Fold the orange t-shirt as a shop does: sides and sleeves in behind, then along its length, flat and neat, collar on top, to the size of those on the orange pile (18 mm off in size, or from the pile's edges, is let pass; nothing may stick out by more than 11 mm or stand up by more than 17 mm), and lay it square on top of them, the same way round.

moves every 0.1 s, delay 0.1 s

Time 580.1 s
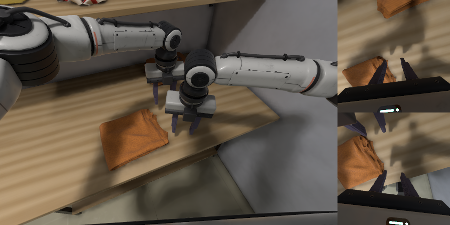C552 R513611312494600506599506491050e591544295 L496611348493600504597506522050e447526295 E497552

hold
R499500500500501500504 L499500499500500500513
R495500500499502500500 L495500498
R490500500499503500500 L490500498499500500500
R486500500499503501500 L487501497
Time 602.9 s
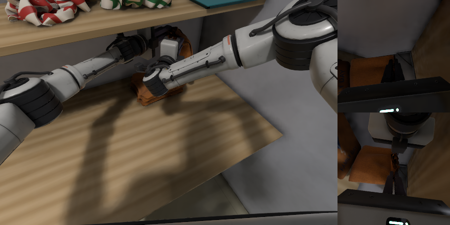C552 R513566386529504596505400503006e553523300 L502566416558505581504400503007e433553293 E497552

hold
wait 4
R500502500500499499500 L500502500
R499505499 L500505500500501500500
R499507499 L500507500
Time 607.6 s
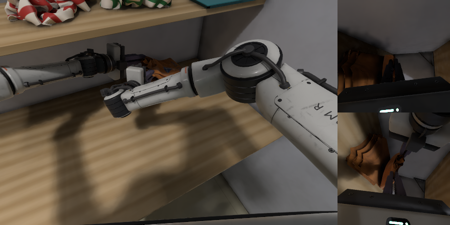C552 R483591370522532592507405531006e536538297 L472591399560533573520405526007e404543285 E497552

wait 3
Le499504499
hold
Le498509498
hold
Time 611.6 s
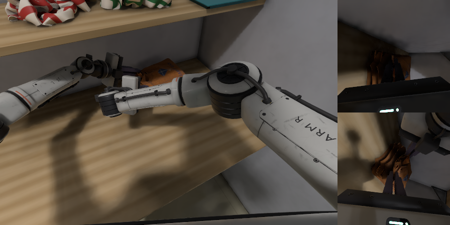C552 R476609365519554582512416553006e531545294 L464609395555554564535416541007e405559281 E497552

hold
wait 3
L499501500
hold
L499502500
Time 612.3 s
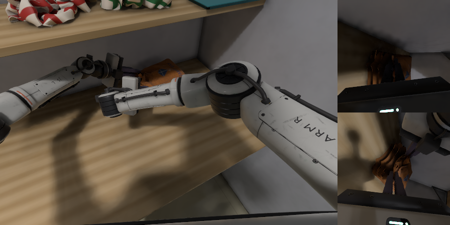C552 R476610365519554582512416553006e531545294 L464609395554554564536416541007e405560281 E497552

hold
L500501500
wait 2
R498501501500499500500 L499501499499499500500
L498501499498499500500
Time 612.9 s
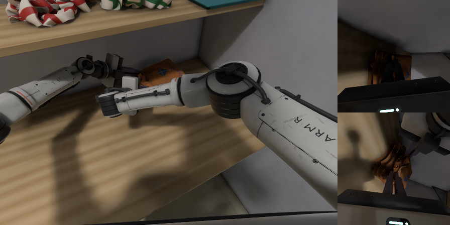C552 R476610366519554582512416553006e531545294 L464610395554554564535416541007e405560281 E497552

R497501499500498500500 L497501499
R497500499 L497501499
R498500499499499500500 L496501499
R497501499499499500500 L497501499
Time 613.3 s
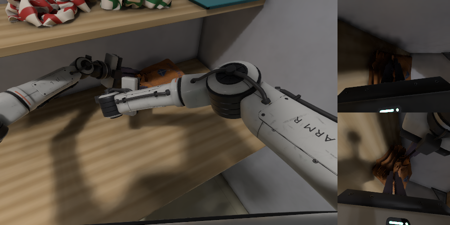C552 R475610365518554582511416553006e531546294 L463610395554555564535416542007e404559281 E497552

R498501499500498501500 L497501499
R498500500 L497501499500499501500
hold
hold
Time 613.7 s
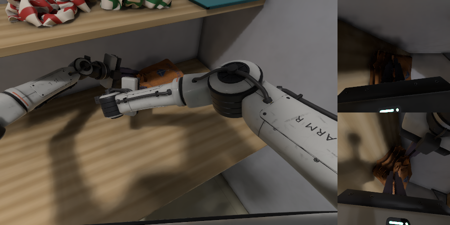C552 R474610365516555582511416553006e531545295 L462610394553554565535416542007e403559280 E497552

R500501499
hold
hold
hold
R500499501500500499510 L500500501500500500514
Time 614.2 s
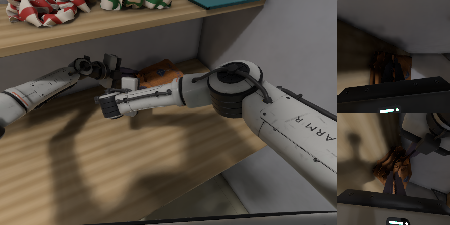C552 R474610365516555582511416554006e532545295 L462610394553554565535416542007e403559280 E497552

R500498502500500499517 L501499502500501500516
R500497502 L501498502
R500497502500500500524 L501498502499500501523
R501497502 L501497502
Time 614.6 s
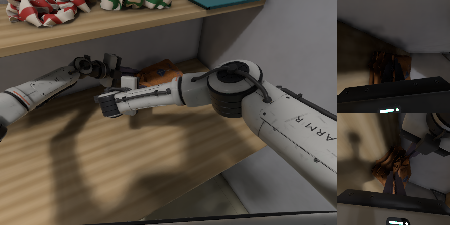C552 R474609366516554582510416553017e531545295 L462609395554554564535416542016e403559281 E497552

R501500501499500500509 L500500501499500500509
R501499502 L501499501
R500499502 L501499501
R501497502 L501498502
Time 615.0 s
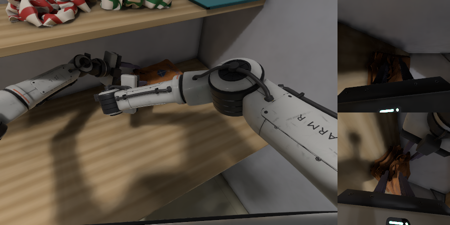C552 R474608366516555582510416554036e532544295 L463608395554555564535416542036e404558281 E497552

R500497502 L502497502
hold
hold
R500499498500499500500 L498500499500500501500
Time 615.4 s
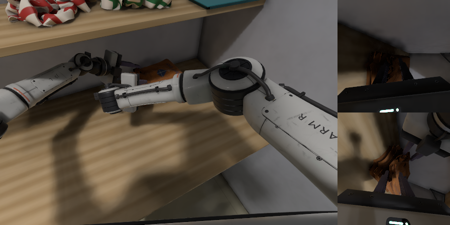C552 R474607367516555582510416554036e532544295 L463607396554555564535416542036e404558282 E497552

R500499495499499500500 L496500497499500501500
R500500494499498500500 L494500495499500501500
R499500493498498500500 L494500494499500501500
R500500492498497501500 L493500494498500502500
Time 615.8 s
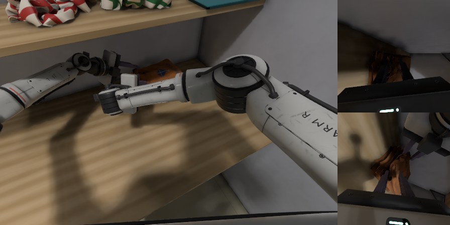C552 R474607365514556582509417555036e533543296 L461607394553556563536417543036e403557281 E497552

R499500490498497501500 L493500493
R500500490498497500500 L492500493499500501500
R499500489498497500500 L492500492
R500500489499497500500 L491499493499500500500
